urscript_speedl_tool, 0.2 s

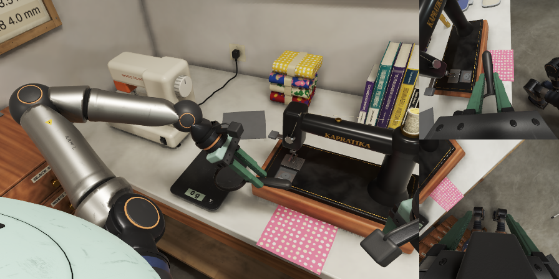R 198 438 172, 0 100 0, 22 0 -97, 80. L 40 553 474, 62 77 -16, -39 13 -91, 19. Camera 1468, -9 66 75, 99 14 0

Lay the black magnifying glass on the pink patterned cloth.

speedl(in_tool([0.000, 0.000, 0.000, 0.00, 0.00, 0.00]), a=5) # right
rq_move(0) # right
speedl(in_tool([0.071, 0.103, 0.209, -0.19, 0.06, 0.20]), a=5) # left
rq_move(255) # left
